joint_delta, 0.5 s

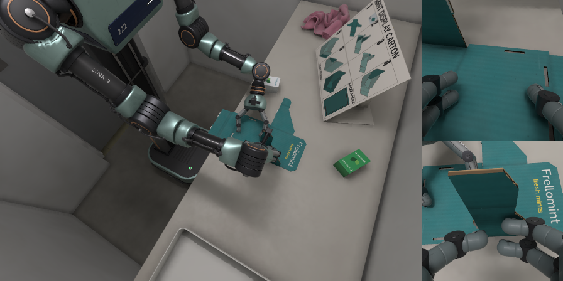R joints 32 -4 62 31 -93 4, 583 -75 95, 0 56 -83, 100 0 0, 10, tips 0 -13 130, 12 17 133, -12 12 131. L joints 8 -5 71 53 -71 -7, 501 9 21, 21 -81 -55, -98 -18 -10, 76, tips 0 47 145, 12 -46 147, -12 -46 147. Torso joints 851. Base. Camera 633 -402 796, -29 35 -89, 87 48 -10

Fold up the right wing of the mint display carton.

R497532506335484474504t500495500i500500498m500505500 L498499499496506493499t500498500i500500500m500500500 B500500500
